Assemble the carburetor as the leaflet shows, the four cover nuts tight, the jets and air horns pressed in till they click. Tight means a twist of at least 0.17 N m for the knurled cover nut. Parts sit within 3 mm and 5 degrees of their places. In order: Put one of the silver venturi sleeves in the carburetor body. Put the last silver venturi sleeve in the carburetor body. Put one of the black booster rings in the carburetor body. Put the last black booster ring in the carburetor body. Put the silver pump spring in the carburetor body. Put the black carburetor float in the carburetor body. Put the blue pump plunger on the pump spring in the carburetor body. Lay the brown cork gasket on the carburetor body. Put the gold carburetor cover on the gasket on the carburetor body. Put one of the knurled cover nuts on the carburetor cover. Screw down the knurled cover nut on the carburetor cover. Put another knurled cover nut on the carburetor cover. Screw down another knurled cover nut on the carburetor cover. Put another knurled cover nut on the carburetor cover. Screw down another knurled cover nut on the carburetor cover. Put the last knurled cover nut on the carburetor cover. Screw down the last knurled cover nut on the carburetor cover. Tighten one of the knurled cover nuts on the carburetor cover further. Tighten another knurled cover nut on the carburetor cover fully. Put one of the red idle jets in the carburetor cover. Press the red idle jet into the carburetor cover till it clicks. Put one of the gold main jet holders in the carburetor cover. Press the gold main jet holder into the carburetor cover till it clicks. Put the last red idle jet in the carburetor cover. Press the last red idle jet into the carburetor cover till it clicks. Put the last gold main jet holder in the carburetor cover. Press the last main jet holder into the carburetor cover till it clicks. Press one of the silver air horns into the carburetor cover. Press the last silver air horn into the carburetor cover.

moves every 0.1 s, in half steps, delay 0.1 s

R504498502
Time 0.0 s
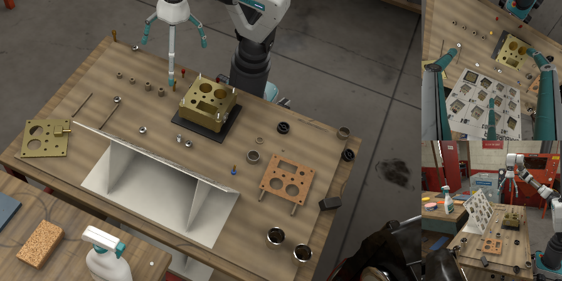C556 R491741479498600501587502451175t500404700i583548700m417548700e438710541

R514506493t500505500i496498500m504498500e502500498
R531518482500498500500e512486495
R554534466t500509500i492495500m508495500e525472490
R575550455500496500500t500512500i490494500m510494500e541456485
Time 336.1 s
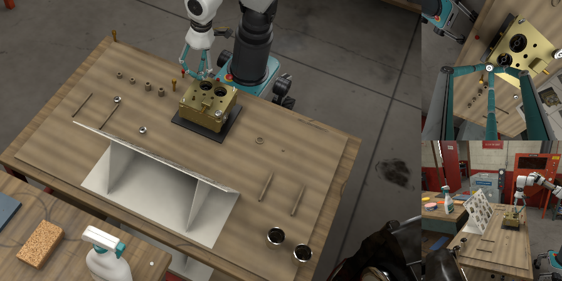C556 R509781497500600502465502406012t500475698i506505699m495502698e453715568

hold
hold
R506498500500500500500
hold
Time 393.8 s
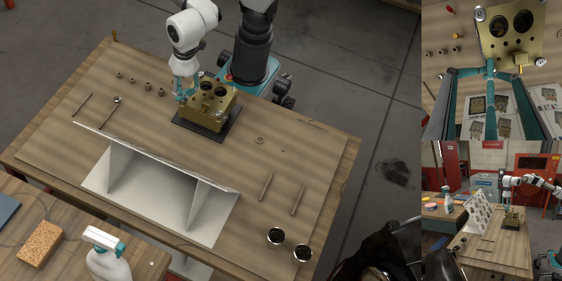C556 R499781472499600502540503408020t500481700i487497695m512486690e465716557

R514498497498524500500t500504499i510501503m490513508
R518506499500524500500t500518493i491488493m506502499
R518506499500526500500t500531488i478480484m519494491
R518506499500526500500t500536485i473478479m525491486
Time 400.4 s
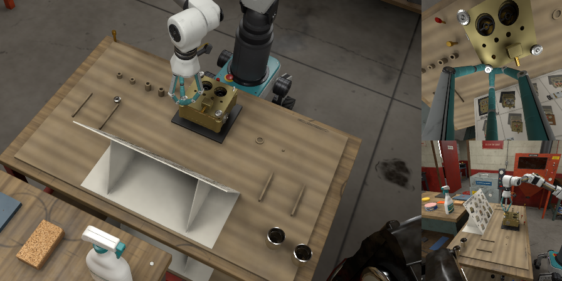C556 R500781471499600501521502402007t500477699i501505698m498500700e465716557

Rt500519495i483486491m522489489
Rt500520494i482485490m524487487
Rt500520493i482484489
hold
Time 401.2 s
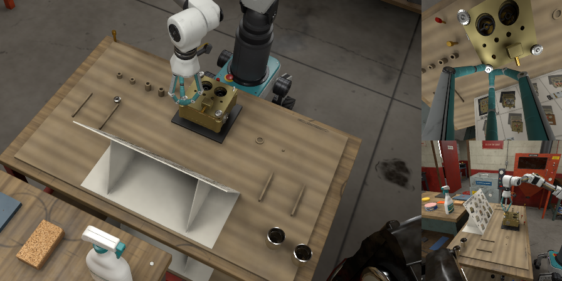C556 R500781471499600502521502402006t500478698i499505697m499501699e465716557

hold
hold
hold
hold
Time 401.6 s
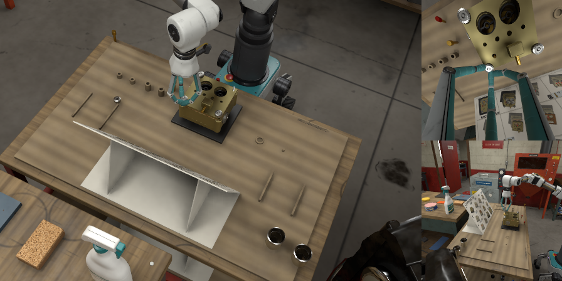C556 R499781471499600501521502402008t500479698i495507697m500499698e465716558

Rt500520494m521487488
Rm521489489
Rm518489490
Rt500515495i491483492m515490491
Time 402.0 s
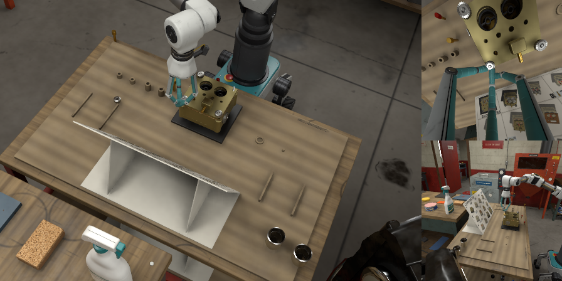C556 R497782470498600501521502402009t500488696i489506695m508497695e465716558

Rt500513496i491483492m516489491
hold
Rt500506499i490482492
Ri491482492m507491493
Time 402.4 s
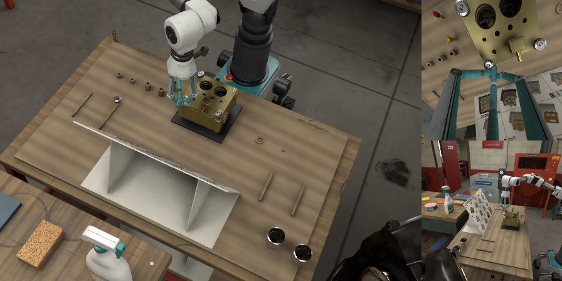C556 R499782470499600501521501402015t500503692i484500692m521491689e465716557

R511490511t500501500i495488495m499498499
Rt500502500m495500502
R494500502t500501500i499493497m493502504
R482502495t500490503i513502503m479510509
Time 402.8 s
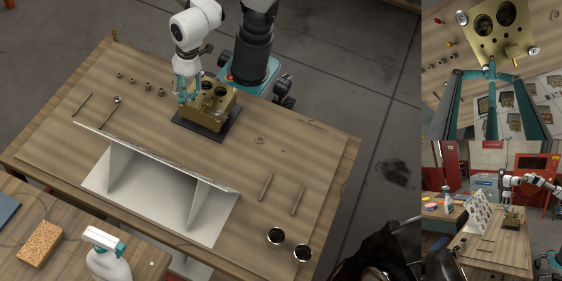C556 R501781471499600501521501402018t500502693i482498691m523488686e465716557

R475500492t500474506i533514508m466518512
R476492494t500470506i540518508m458523513
R484486501t500466506i534514506
R495478508t500467506i516504501m470514506
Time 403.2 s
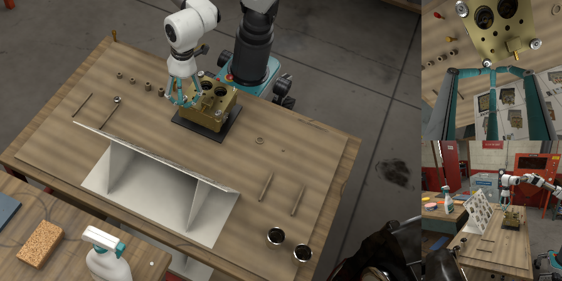C556 R497780469499600502521502402031t500478698i521516699m485509698e465716557

R502472506t500485502
R502472502500500500500t500502500m493503500
R502482500t500507499
hold
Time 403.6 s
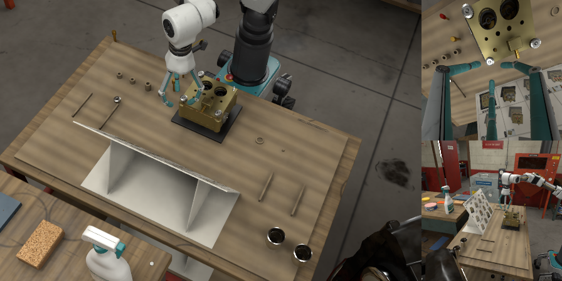C556 R496776470499600502521502402051t500466700i527516700m473516699e466715557

R504492502
hold
R504496502
hold
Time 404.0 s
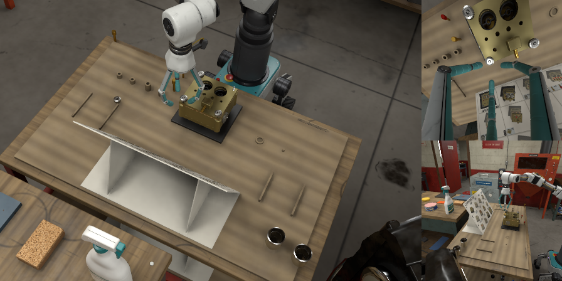C556 R497776470499600502521502402050t500468699i527516700m473515699e466715557

hold
R513506517500482500500t500504500i496498500m504498500
R522512531500468500500i496497500e481504511
R522518531500468500500t500504500i496497500m504498500
R515520519t500504500i496498500m504498500
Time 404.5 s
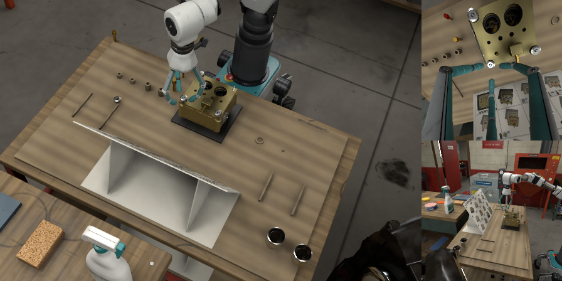C556 R499777473499600501533502406041t500472699i523513700m477513699e464715559

R511522507t500504500
R504520502t500501500
R504514502t500506499i491495498m508495498
R502506502t500504500i497498500m503498500
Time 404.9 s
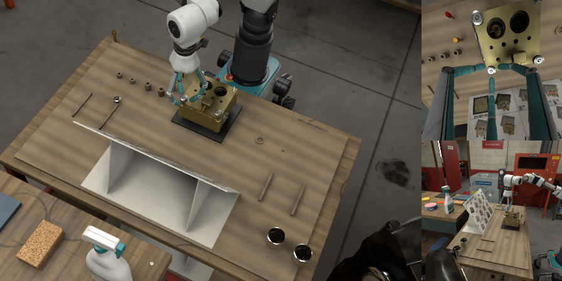C556 R500781474499600502536502407031t500477699i518511699m482511699e462716559

Rt500508501i497498501m503498501
Rt500503501i498498501m502499501
Rt500505500i496498500m503498500
Rt500503499i497498499
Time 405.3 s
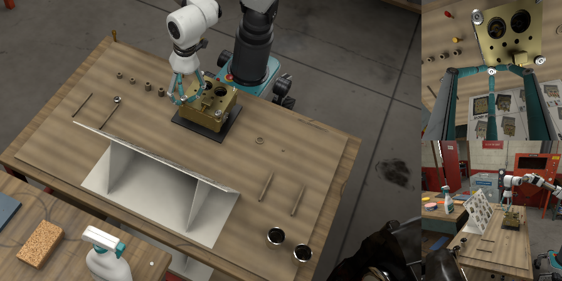C556 R499781474499600502536502407020t500483700i514508700m486508699e462717559

R504500500t500509497i490494496m509495497
Rt500514495i483490493m517491493
Rt500516494i480489492m519489492
Rt500515495i482490493
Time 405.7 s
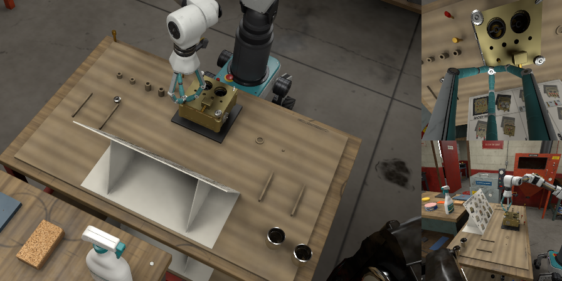C556 R500781474499600502536502407010t500487698i510506698m490506698e462717559

Ri483490493m515491494
Rt500514496i484491493
Rt500513496
Ri485491494m514492495
Rt500512496i486492494m513492495
Rm512493495
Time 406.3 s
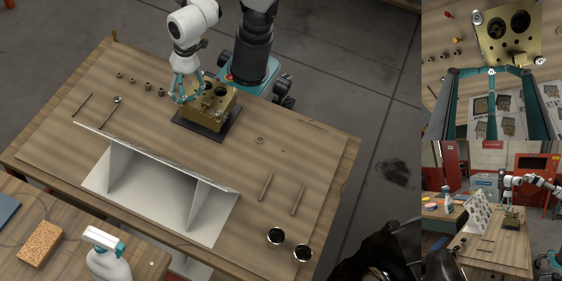C556 R500781474499600502536502407010t500487698i510505698m491506698e462717559

Rt500511496i487493495m511493495
Rt500510497m510494496
Ri488494496
hold
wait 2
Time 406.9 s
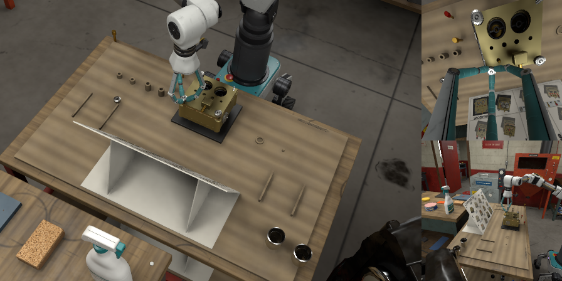C556 R500781474499600502536502407011t500487698i510505698m491506698e462717559

Rm509494496
Rt500517494i480489491m518489492
Rt500523491i473485486m525485487
R504498500500506500500
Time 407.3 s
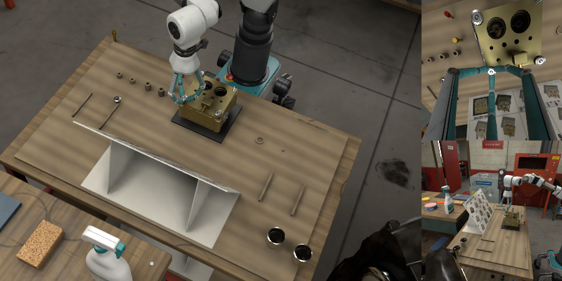C556 R500781474499600502536502407010t500487698i510505698m491506698e462717559

R502498500500514500500
R502498500500522500500
R502496500500528502500
R502496500500530502500
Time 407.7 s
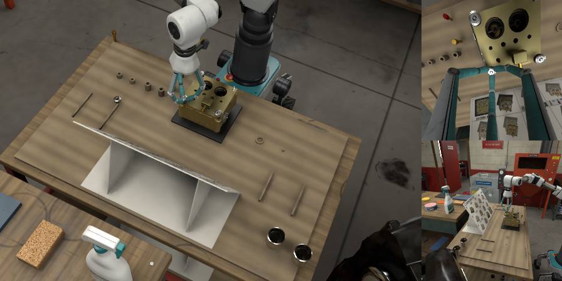C556 R500781474499600502529502404009t500488698i510504698m491506697e462716559

R504496498500530502500
R504496498500530500500e506494500
R504496498500530500500
R504496500498530500500
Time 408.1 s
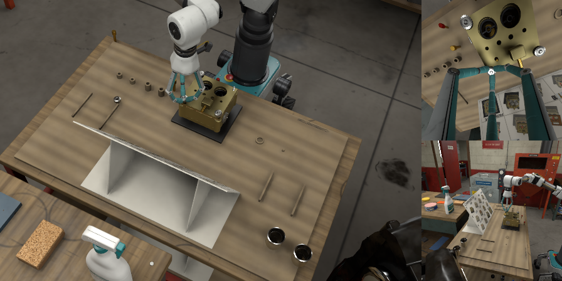C556 R499781474499600503513503401009t500488698i510504698m492506698e463715559

R502498500498530500500
R502498500498530500500
R502496500500532500500
R502496500500532500500
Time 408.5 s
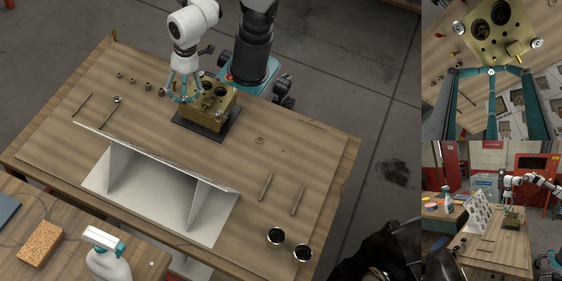C556 R499781474500600502497502400009t500488698i510504698m492506698e463714560

R502496500500530500500
R502496500500530500500e504496500
R502496500500530500500
R502496500500530500500
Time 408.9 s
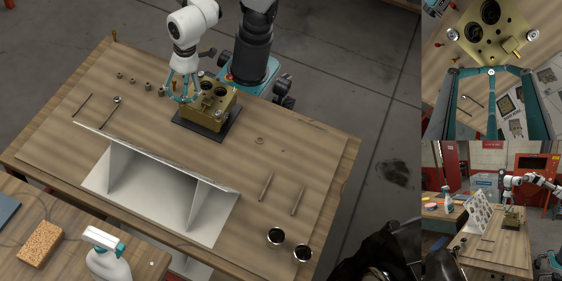C556 R499781474500600502480503402009t500488698i510504698m492506697e464713560

R504496500500530500500
R504496500500530500500
R504496500500530502500
R504496500498530502500e506492500
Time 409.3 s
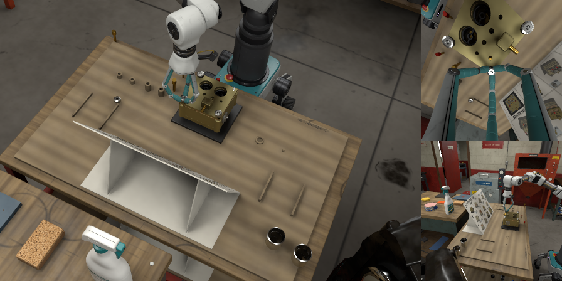C556 R499782473501600503464503407009t500488698i510504698m492506697e464712560

R502496500498532502500
R502496500500532500500
R502496500500530500500
R502496500500530500500
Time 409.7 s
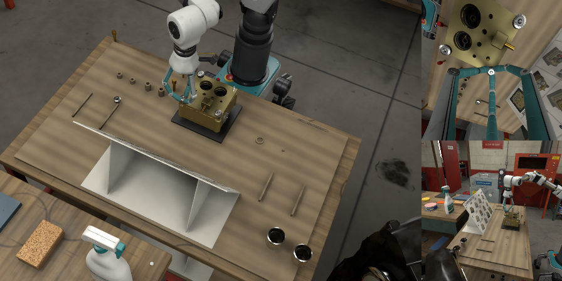C556 R499781473501600502449502414009t500488698i510504698m492507698e465711560

R502496500500530500500
R502496500500530500500
R504496498500530500500
R504496498500526502500e510496499
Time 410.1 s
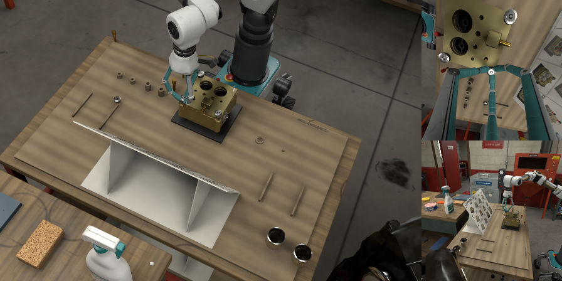C556 R499781473502600502436503423009t500488698i510504698m492507697e465710561

R504496498500520502500
R506496498500516500500m528483487
R506498496498512500500
R506498496498510500500i469486486
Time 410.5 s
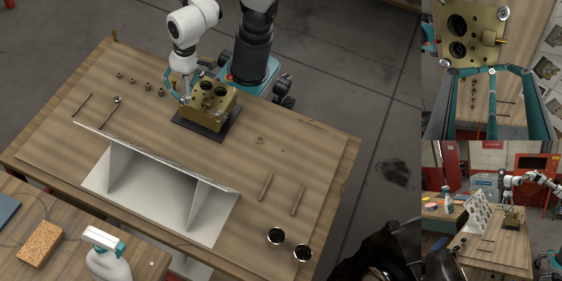C556 R498781474502600502428503431016t500484699i513504699m490509698e466709561

R506498496498510500500
R504498496500510500500
R504498496500510500500
R504498500500498500500
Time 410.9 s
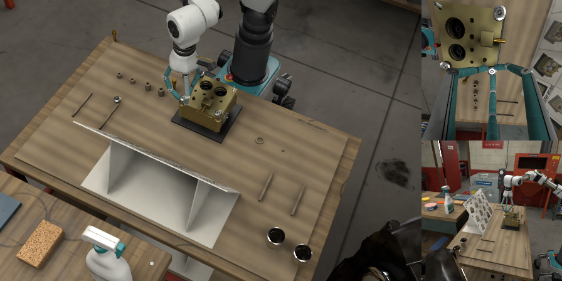C556 R498781474502600502424503435016t500484699i514504699m491509698e466709561

hold
hold
hold
hold
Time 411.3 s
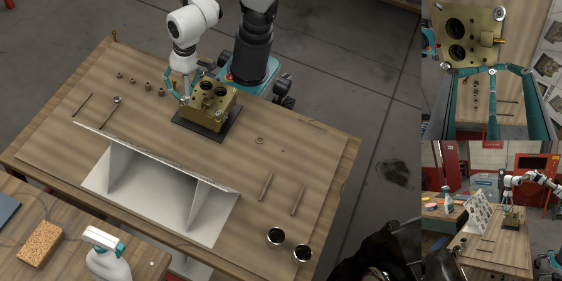C556 R498781474502600502425503434017t500484699i515504699m490510698e466709561

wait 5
Rt500520493i475489489m519485490
Rt500504497i492499496m503494497
Rt500490500i507508500m488503501
R502498502t500488500i510510500m485505501
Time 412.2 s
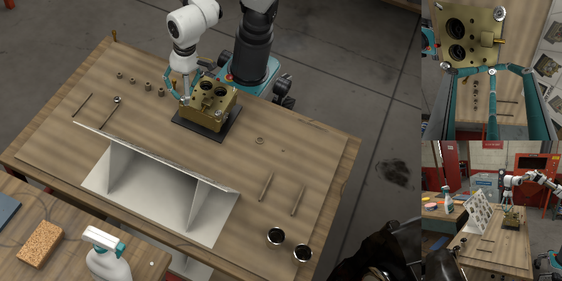C556 R498781474502600502425503434021t500482698i516506698m487509698e466709561

Rt500490501i511510501m485506501
Ri505504501m494503501
Ri501500500m499500500
Rt500497500i502500500m499501500
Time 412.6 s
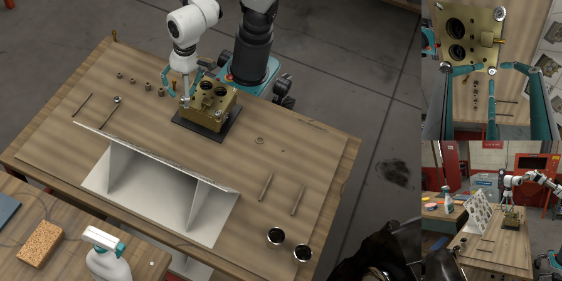C556 R498781474502600502425503434045t500472699i525515700m474515700e465709561

R502498498500482500500t500496500i502501500
R500498496500458502500i502501500
R499498492500436502500
R499498490500426502500m499501500e501522486
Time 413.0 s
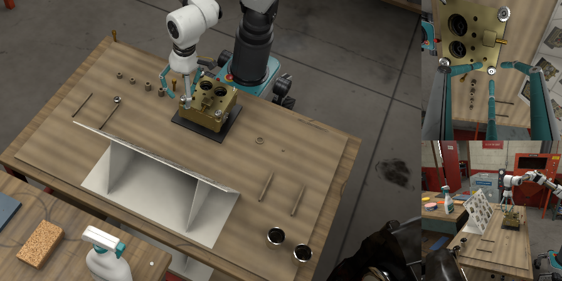C556 R498781473501600502437502422050t500468699i527516699m473516699e465710560

R501498488500422500500
R501498490500424500500
R501498492500442500500
R502498496500464500500
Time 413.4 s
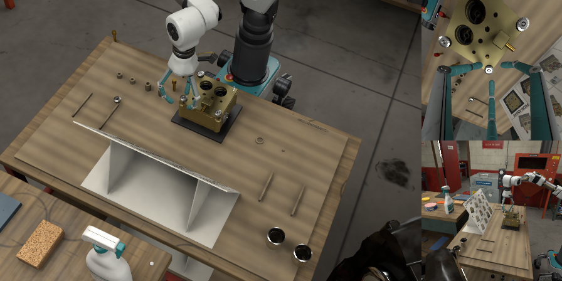C556 R498781471500600502473502404051t500468699i527516699m472516699e465714559

hold
R504498500
hold
hold
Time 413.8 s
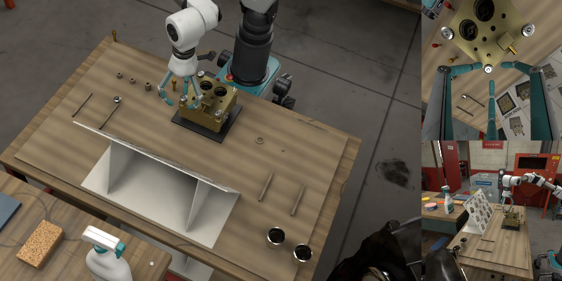C556 R498781471500600503480503402051t500468699i527516699m472516699e465714558

hold
Rt500504500i496498500m504498500
Rm504497500
Rt500504500i496498500m504497500
Rt500504500i496498500m504497500
Rt500504500i496498500m504498500
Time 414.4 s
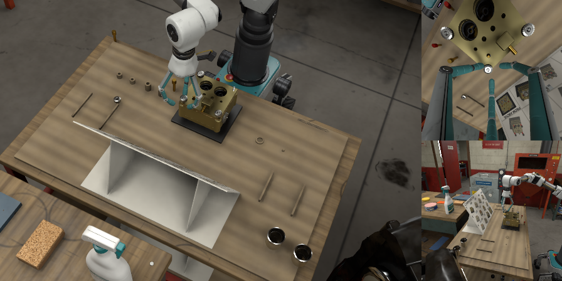C556 R498781471500600503480503402041t500472699i523513699m476513699e465714558

Rt500499500i496498500m504498500
Ri496497500m504498500
Ri496497500m504498500
Ri496498500m504498500
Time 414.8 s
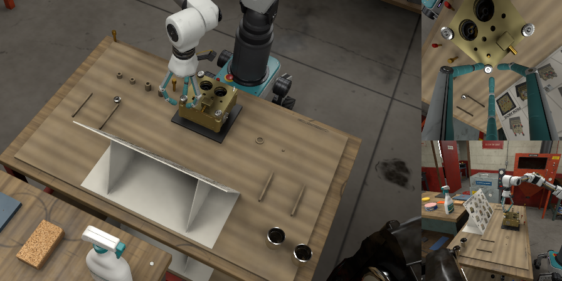C556 R498781471500600503480503402034t500472699i518510699m482511699e465714558

Ri496498500m504498500
Ri496498500m504498500
Ri496498500m504498500
Ri496498500m504498500
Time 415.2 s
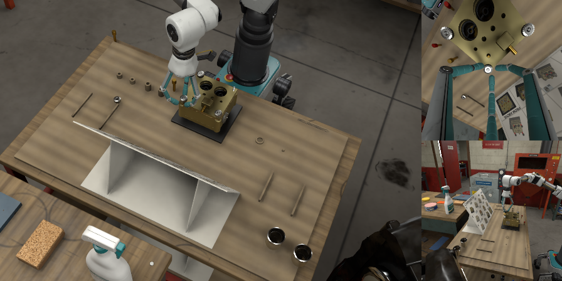C556 R498781471500600503480503402026t500472699i513508699m487508699e465714558

Ri496498500m504498500
Ri496497500m504497500
Ri496497500m504497500
Ri496498500m504497500
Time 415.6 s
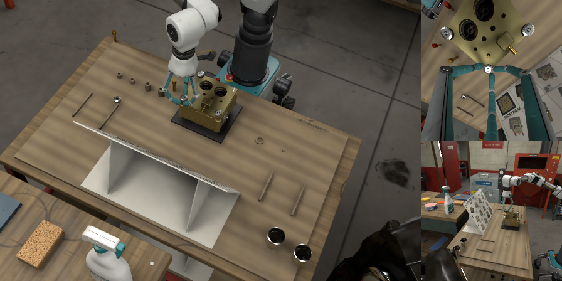C556 R498781471500600503480503402018t500472699i508505699m492505699e465714558

Ri501500500m504498500
Ri501500500m505497500
Rt500504500i494496498m505497498
Rt500513497i483490493m515491493
Rt500515496i480488491m518489490
Rt500515496i480488491m519489491
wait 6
R502498502500502502500
R504498502500508502500
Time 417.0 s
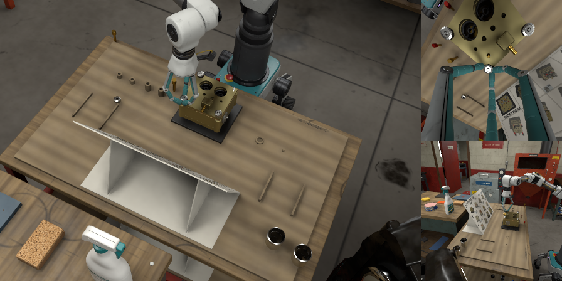C556 R498781471500600503480503402014t500473699i506504699m494504700e465714558

R504498502500514500500
R506498500500520500500
R508498499500522500500t500518495i477486489m522486489
R508498499500524500500t500521494i473484486m526484486
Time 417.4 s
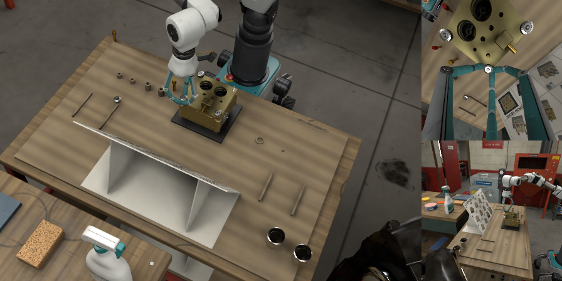C556 R498781471500600503473503404014t500473699i507504700m495504700e465714558

R510498499498522500500t500525492i469482483m529482483
R510498497498516500500t500528491i466480481m533480481
Rt500531489i462479477m536478477
R510498497500506500500t500532489i461478476m538477476
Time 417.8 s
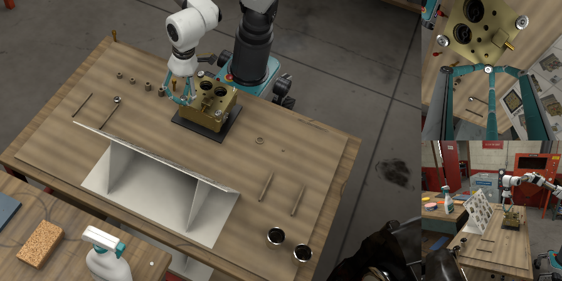C556 R498781471500600502463502407014t500473699i507503699m495504700e466714558

Re506498498
hold
hold
hold
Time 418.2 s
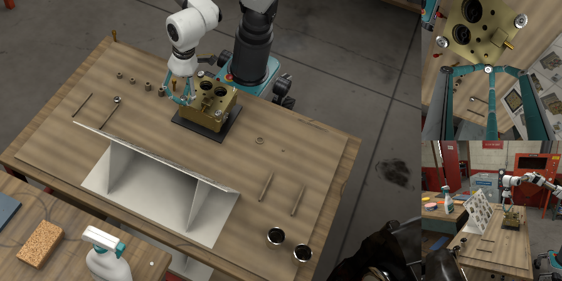C556 R498781471499600502462502408013t500474699i507503699m495504699e466713558

R510498497500506498500
R510496497500514498500
R510496497500518498500
R510496497498522500500
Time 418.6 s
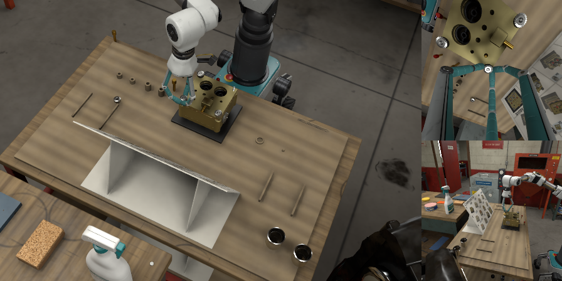C556 R497781471500600503458502409014t500474699i507503699m495504699e466713558

R510496497498522500500
R510496497498522500500
R510496497500522500500
R510496499500520498500m530480482
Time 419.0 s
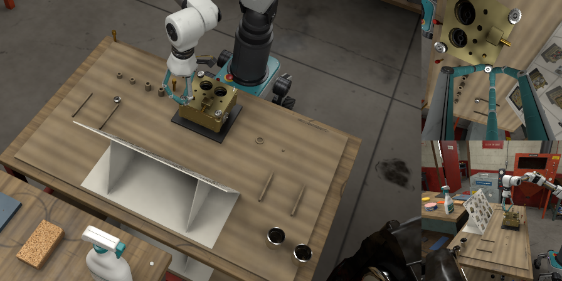C556 R497781471500600502449502414007t500477698i503503698m503499695e466712559

R508498499500516498500m530482481
Ri470475480
Ri477475483
Rt500526491i489491494m502501503
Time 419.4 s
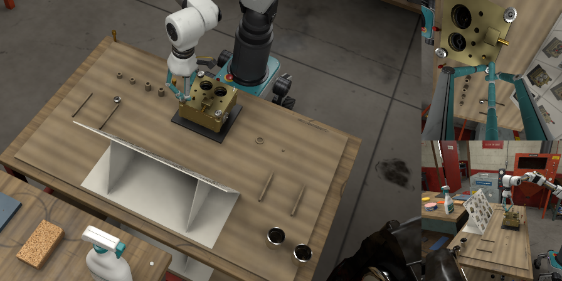C556 R498781473501600503443503418040t500484696i476488684m531479676e466712559

R495498490t500525491m498505507
R498500500500500500500i496494498m498505506
Rt500519493i499495497m497506504
Ri500495498
